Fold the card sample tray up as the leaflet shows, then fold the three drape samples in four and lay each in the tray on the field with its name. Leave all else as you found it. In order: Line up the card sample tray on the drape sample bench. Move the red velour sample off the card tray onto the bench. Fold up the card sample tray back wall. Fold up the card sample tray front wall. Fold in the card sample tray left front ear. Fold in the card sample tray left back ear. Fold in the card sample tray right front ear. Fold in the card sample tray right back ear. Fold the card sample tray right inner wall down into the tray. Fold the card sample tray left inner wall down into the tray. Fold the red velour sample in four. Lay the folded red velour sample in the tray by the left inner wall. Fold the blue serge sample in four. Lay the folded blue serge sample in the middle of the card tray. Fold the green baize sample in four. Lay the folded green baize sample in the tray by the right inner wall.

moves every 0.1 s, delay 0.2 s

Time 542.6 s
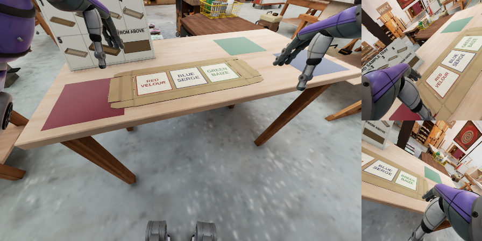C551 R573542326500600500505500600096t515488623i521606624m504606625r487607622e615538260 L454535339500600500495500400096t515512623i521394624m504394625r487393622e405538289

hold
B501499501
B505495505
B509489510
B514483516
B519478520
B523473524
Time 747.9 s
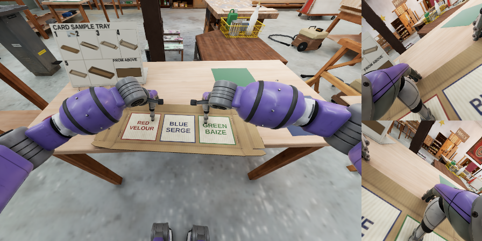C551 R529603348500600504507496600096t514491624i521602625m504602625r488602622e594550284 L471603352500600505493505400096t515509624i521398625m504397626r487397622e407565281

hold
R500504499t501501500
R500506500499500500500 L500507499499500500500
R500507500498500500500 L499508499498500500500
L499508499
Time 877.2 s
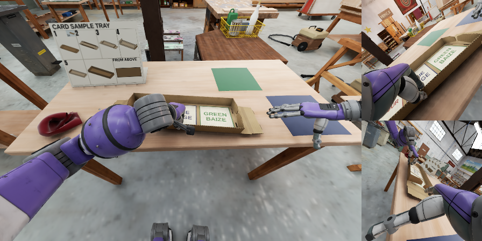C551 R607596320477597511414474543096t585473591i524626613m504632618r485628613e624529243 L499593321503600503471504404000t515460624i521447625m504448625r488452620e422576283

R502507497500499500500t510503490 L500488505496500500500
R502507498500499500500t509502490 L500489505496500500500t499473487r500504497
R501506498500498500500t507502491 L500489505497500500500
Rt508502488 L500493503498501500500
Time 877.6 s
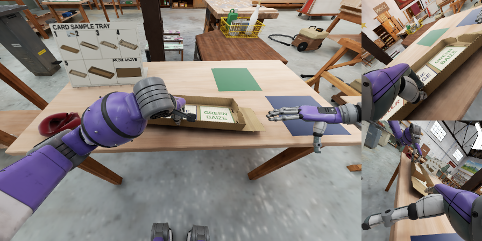C551 R608599320477597511413474542096t595478584i524626613m504632618r485628613e624530243 L499589323502600498471499404000t515460624i521447625m504448625r488452620e424573286

R500501500t507501488
Rt506503490
Rt507504489 L500500500
R500502500t506504490
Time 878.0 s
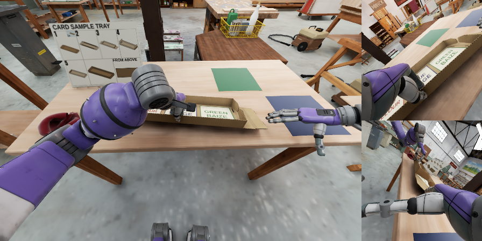C551 R608601319476597511412474541096t606483570i523626613m504632618r486628613e623530244 L499586324502600495471496405000t515460624i521447625m504448625r487452619e425572288

R498507501500499499500t505503490e499506502
R497513502500498499500t505502486e498510505
R495517502500498500500t505503486e497511507
R493517502500498500500t504504486e497510507
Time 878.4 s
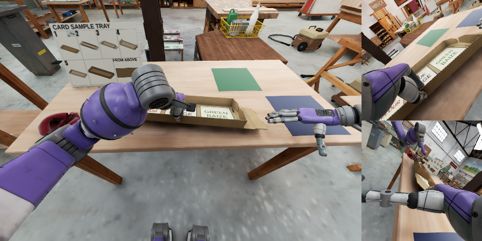C551 R608603320477597511412475540096t615491558i523626613m504632618r486628613e623533245 L499587325502600495471496405000t515460624i521447625m504448625r487452619e425572288

R489513502t503503485e498508503
R487511501t502502487e499507500
R484506500t502503491
R483503500t501503494
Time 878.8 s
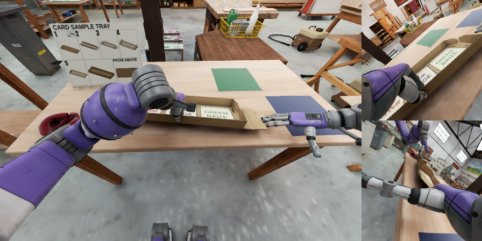C551 R604609320477597510411475538096t620498540i523626613m504632618r486628613e622536247 L499587325502600495471496405000t515460624i521447625m504448625r487452620e425572288

R488501499
Rt500499497
Rm501502499
Rm502503498
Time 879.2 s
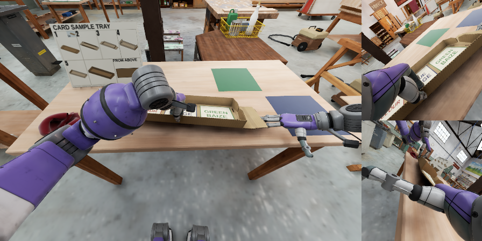C551 R599610320477597510411475538096t622501533i523626613m504631619r486628613e622536246 L499587325502600495471496404000t515460624i521447625m504448625r487452619e425572288

Rm502504498 L501501500
R499499501 L501504498501500500500
R499498502500499500500 L501509495503500500500
R499497502m501500500 L501511494504500500500
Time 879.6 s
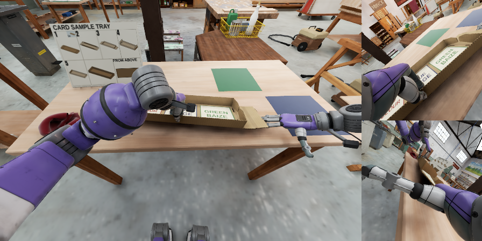C551 R599610320477597510411474538096t622502532i523626613m504632618r486628613e622536246 L499587325502600495471496404000t515460624i521447625m504448625r487452619e425572288

R499497501500499500500m500498500 L501512494504500500500
R499498501 L500512494504500500500
R499498501500498500500m499498500 L500513495504500500500
R499497502 L500513495504500500500
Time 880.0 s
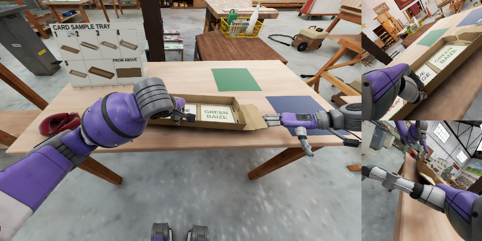C551 R599609321476597510411474537096t622502532i523626613m505631618r486628613e622536247 L499591323502600501471501404000t515460624i521447625m504448625r487452619e423575284

Rm499501500 L500512496504500500500
R499497501m499503499 L499512496503500500500
R499497501500499499500m500504499 L499513496503501500500
R500497501m501505498 L499512497503501500500
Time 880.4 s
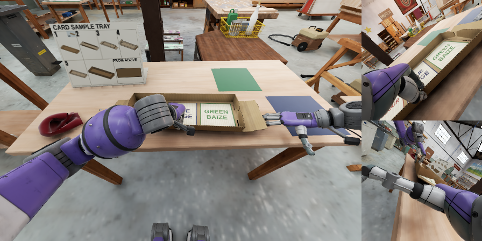C551 R599609321476597509410474536096t622502532i523626613m504630619r486628613e622536247 L499596321503600506471507404000t515460624i521447625m504448625r487453619e421577281

R499497501500499500500 L499513498
Rm502503498 L499509499t500473487m500503498r501501500
Rm501501498
Rm501502497
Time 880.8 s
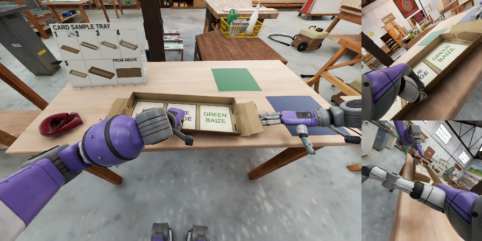C551 R598608322476597509410475535096t622502532i523626613m504633618r486628613e622536248 L499600320503599511471511405000t515460624i521447625m504448625r488454618e419579278

Rm500502497
Rm499501498
hold
Rm498500501 Lt500483494i499513495m500501500
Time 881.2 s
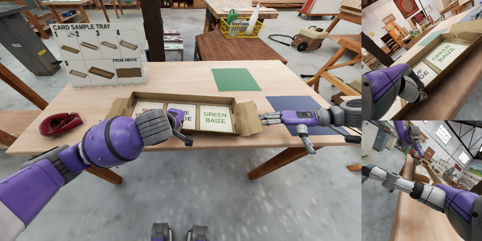C551 R598607322476597509410475535096t622502532i523626613m505632617r486628613e622536248 L499600320503599511471511405000t515460624i521447625m504449625r488453619e419579278

Rm497499502 L500504500t500497499i500502499r500501500
Rm498497504 Lt500501500i500499500m500499500r500499500
L500503500t500501500i500498500m500498500r500498500
Rm501502500 L500501500t500501500i500498500m500497500r500497500
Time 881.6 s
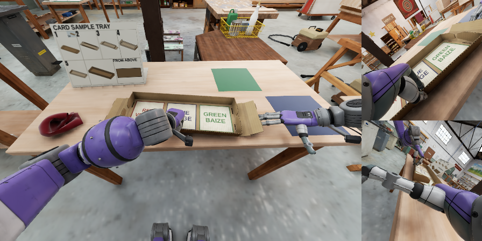C551 R598607322476597509410475535096t622502532i523626613m503630619r486628613e622536248 L499600320503599510471511405000t516462625i520446626m504448625r488453619e419579278

Rm503506496 L500499500t500502500i500498500m500497500r500497500
Rm505505495 L500498502499500500500t500507500i500493500m500492500r500491501
Rm505505495 L500499505495501501500t500512499i500488499m500488500r500486502
Rm503505495 L499501509492502503500t500515499i500483499m500484500r499482502
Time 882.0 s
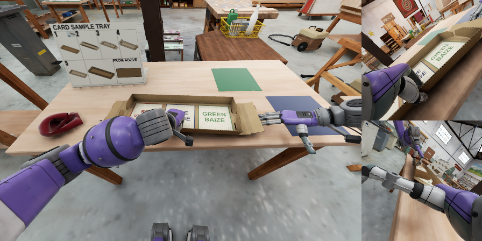C551 R598607322476597509410474535096t622502532i523626614m504631619r486628613e622536248 L499600320503599510471510405005t515464625i520443626m504445625r488449619e420579278

Rm499502497 L498502511490502504500t500517500i500483500m500483501r499481501
Rm497498501 L498503510490502503500t500518500i500483500m500482500r500480501e504491512
Rm497496503 L499505506493501501500t500518500i500483500m500483500r500479500
Rm498497503 L499508502t500516500i500485500m500483500r500481500
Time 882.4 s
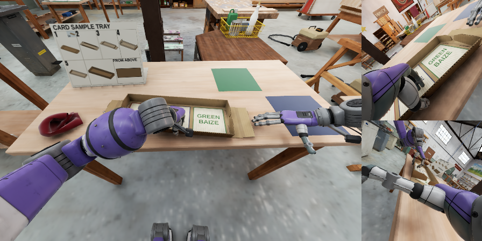C551 R598607322476597509410475535096t622502532i523626614m507635614r486628613e622536247 L498601323499600498468498405043t515482624i521424625m504425625r487427621e422576282

L500509501499500500500m500489500
L500508501499500501500m500493500
Rm500500501 L500508501i501498500m500492501
Li501497500m500491501
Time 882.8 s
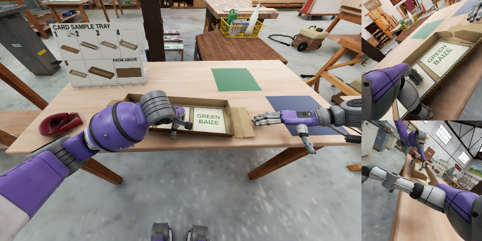C551 R598607322476597509410474535096t622502532i523626614m504632618r486628613e622536248 L498603325499600494467494406075t515500624i520408625m504412625r487406622e422576283

Li501496500m500491501
Li501495500m499490501
R501501502500498500500 Lm499490501
R503503505500494500500 Li501494500m499489501
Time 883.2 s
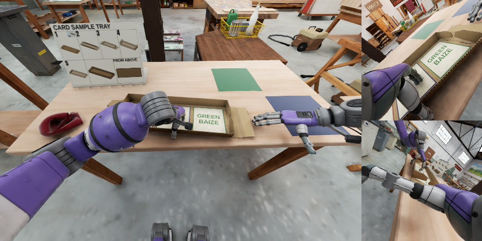C551 R598607322476597509410474535096t622502532i523626614m504632618r486628613e622536248 L498603325499600495467495406077t515501624i521408626m504410625r487405622e422577283

R503506507500491500500
R503508507500491500500 Li501496499m500488500
R501508505500493500500 Li500499499m500487500
R497507504499495500500e494509509 Lm500486501
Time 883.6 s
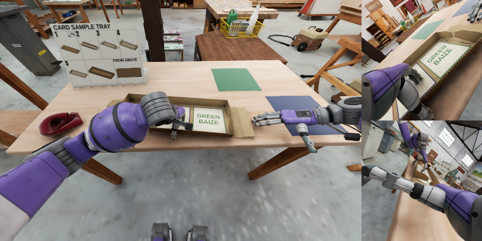C551 R599609323475597507407474526096t622502532i523626614m504632619r486628613e620538254 L498603325499600496467495406080t515501624i521403626m504410625r487405622e422577282

R494505503e497508503 Li500501500m500485501
R492503502 Li500502500
R491500502i501501499 Li500503500m499484501
R491499502i501502498m500501498
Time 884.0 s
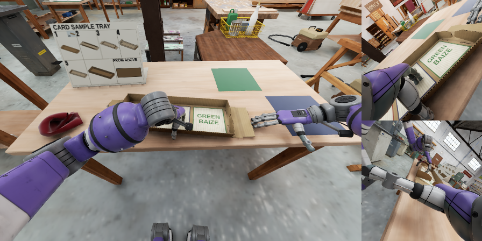C551 R598611324475597505406474521096t622502532i523626614m504631619r486628613e618541256 L498603325498600495468495406080t515501624i522403625m504409624r487405622e422576283

R491497502i500501499m500502497
R492496501m500505496 Lm500489501
R491495501i500499501m501509495 Lm501490501
R491495501500499499500i500497502m503509495 Lm502492501
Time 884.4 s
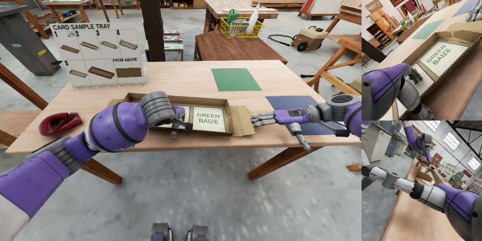C551 R595610324474597505406474522096t622502532i524626613m503628619r486628613e619540255 L498602325498600496468496405082t515501624i521406625m502402625r487405622e422576283

R492495502i500500501m506508496 Lm503494501
Rm508506497 Lm504496501
Rm507503499 Lm504498502
Ri500501499m503499501 Lm503500502
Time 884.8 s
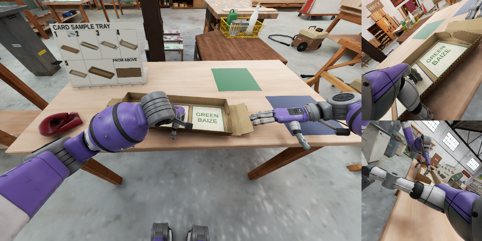C551 R593607325474596505406474521096t622502532i524626614m505634617r486628613e619540255 L498602325498600496468496405084t515501624i521406625m502399625r487405622e422576282

Rm497496503 Lm503501502
R499498501m492493503 Lm503502501
R496493502500499500500i500504497m491494502 Lm503503501
R493488503m491498499 Lm503504501
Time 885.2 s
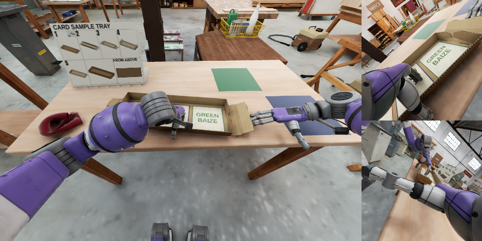C551 R592607325475597505406475521096t622502532i523624615m508631619r486628613e619539254 L498602325498600496468496405084t515501624i521406625m503399625r487405622e422576282

R491486503500499500500m493505496 Lm503505502
R491486503500499500500m498512493 Lm503506502
R491488503m505513492 Lm503507502
R491489504500499501500m510512493 Lm503508501
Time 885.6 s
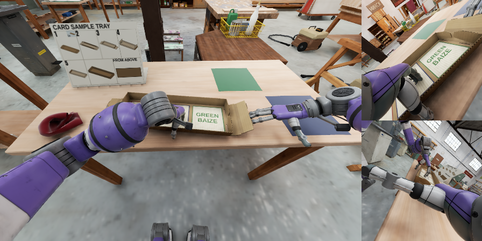C551 R590603325475597505405475520096t622502532i523625614m498625621r485628613e620538254 L498602325498600496468496405083t515501624i521406625m504400625r487405622e422576282

R490489504500498501500m510508496 Lm503509501
R488490504500497500500m510501500 Lm503509501
R486492504500497500500m506495504 Lm502509502
R485494504m501491506 Lm501509502
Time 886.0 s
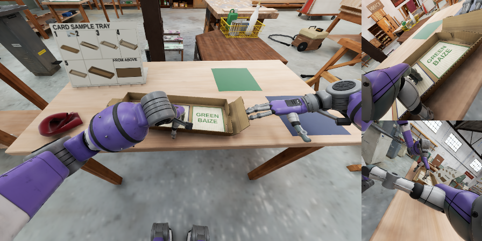C551 R586599327475597504405474518096t622502532i523626614m506637615r485628613e619537254 L498602325498600496468496405082t515501624i521406625m504402625r487405622e422576282

R484496503500498500500m494490506
R484496503500498500500m491493503 Lm501509501
R484497503500498500500i501504498m491500499r500500499 Lm501510501
R486498503i501505496m496505496r499501498
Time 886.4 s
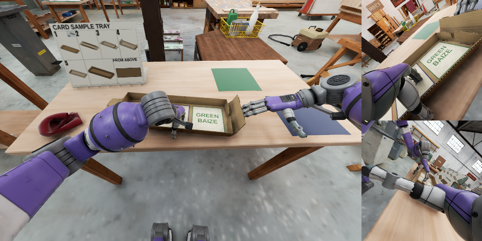C551 R580596328475597504404475515096t622502532i523626614m509627622r485628613e619536256 L498602325498600496468496405082t515501624i521406625m505403625r487405622e422576282

R492499502m501507496
Ri501504497m504511494r499500500 Lm500510501
Ri501500500m507512493r500500501 Lm500511501
Ri500497502m507512492
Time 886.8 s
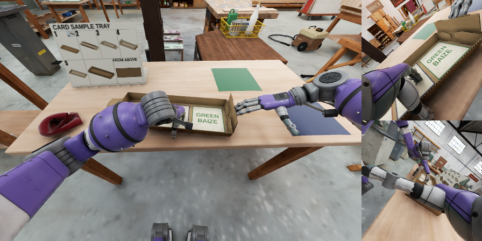C551 R575595329475597503404475514096t622502532i524629611m501626621r485628612e618536258 L498602325498600496468496405081t515501624i521406625m505404625r487405622e422576282

Ri499496503m505509494
Rm500505497
Rm495500501 Lm500506502
Rm491494505
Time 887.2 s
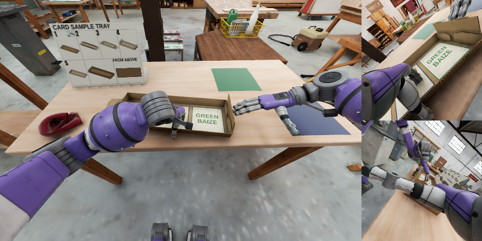C551 R575595329475597503404474514096t622502532i524627612m509637615r485628613e618536258 L498602325498600496468496405079t515501624i521406625m504408625r487405622e422576282

Rt498496509i499492505m494479509r502485507
R499500500t484486541i498481510m499470508r502484508 Lm501505501
R498500501t461481565i498483509m502471505r502484507
R497499501t432486569i498487506m502485501r501491503 Lm501504501
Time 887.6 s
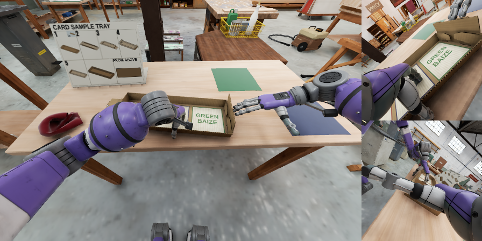C551 R575594329474597503404474513096t622500534i523625614m502628621r485624615e618536258 L498602325499600496468496405079t515501624i521406625m504408626r487405622e422576283

R497499501500499500500t410500550i499495502m501496500
R497499501t433506525m501502500 Lm500503501
R497499501m501504500
R497498501t489503501m500505500
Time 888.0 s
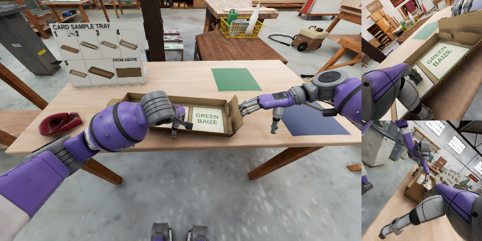C551 R574594329475597503404474513096t552481616i521606624m504600625r487607621e618536258 L498602325498600496468496405079t515501624i521406625m504408625r487405622e422576282

R497498501m500506500 Lm500502502
R497498501
R497498501m500505499
R498498501m500504499 Lm500502501
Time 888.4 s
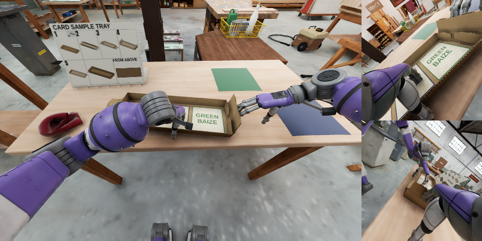C551 R573593329475597503404474513096t516487623i521606624m504603626r487607622e618536258 L498602325498600496468496405080t515501624i521406625m504407625r487405622e422576282

R497498502500499500500m500504499 Lm501501501
R497499502
R497499501m500503499
hold
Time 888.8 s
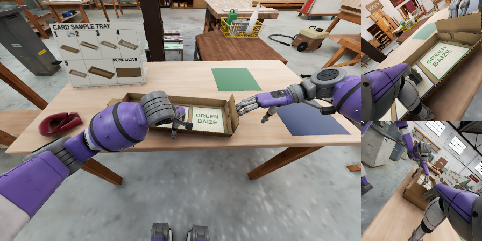C551 R571592330475597503404474512096t515487623i521606624m504607626r487607622e617536259 L498602325498600496468496405080t515501624i521406625m504407625r487405622e422576282

Lm500500502
R499500501
hold
Rm500501499
hold
Lm500499502
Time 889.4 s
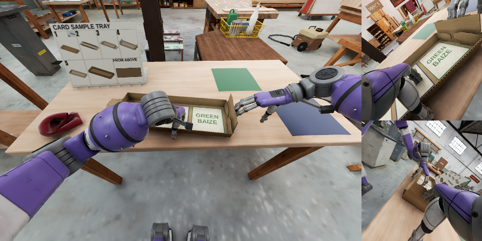C551 R571592330475597503404474512096t515487623i521606624m504607625r487607622e617536259 L498602325499600496468496405080t515501624i521406625m504406625r487405622e422576283

Rm499501500
Lm501499501
hold
Lm501499501
Rm500501500
R498501501500500501500t500504501i500491501m500495500r500495500e500497501
R493500501500501504500t500510501i500485501m500489500r500490500 Lm500498502
R488499502500501506500t500513501i500485501m500487500r500488500
R486500502501500507500t500514500i500487500m500488500r500488500
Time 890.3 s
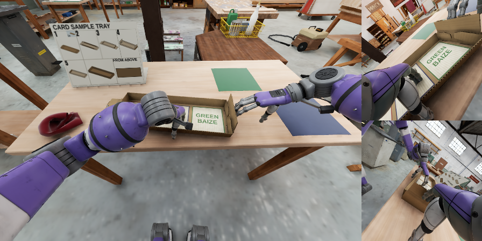C551 R570592330473596503404473512096t515490624i521599625m504603625r487604622e617535259 L498602325498600496468496405080t515501624i521406625m504406625r487405622e422576282

R485500502501500507500t500513500i500487500m500488500r500488500
R486500502501500507500t500513500i500488500m500488500r500488500
R487500502500500507500t500513500i500488500m500488500r500488500 Lm501498501
R487500502501500507500t500511500i500495500m500488500r500488500
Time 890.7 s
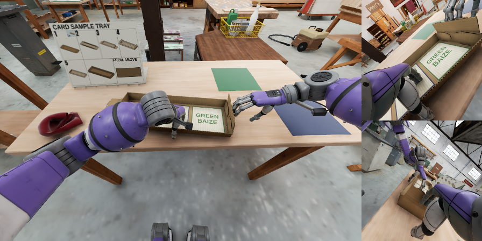C551 R563591331463593505408462512056t515509624i521579625m504582625r487586622e617537260 L498602325498600496468496405080t515501624i521406625m504406625r487405622e422576283

R487500502501500507500t500510500i500495500m500496500r500489500
R488500502501500507500t500502500m500496500r500495500 Lm501497501
R489500502500500507500t500502500m500500501r500497500e496511502
R490501502501500506500m500501501e496512501
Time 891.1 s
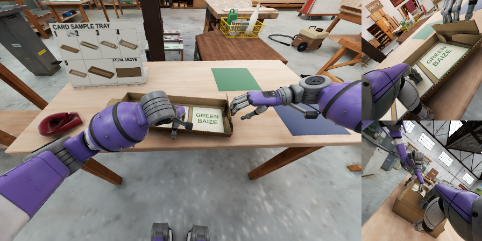C551 R558591331453588506413453512034t515521624i521571625m504570624r487572622e616540260 L498602325498600496468496405080t515501624i521406625m504406625r487405622e422576283

R490503502501500506500t500508499i500498500m500500501e496512501
R491505502501500506500t501514497i500496499m500499500r500499500e496512502 Lm501497502
R493505502500500505500t499500500i500505501m500504501e497511502
R496504502500500503500t499495501i500508502
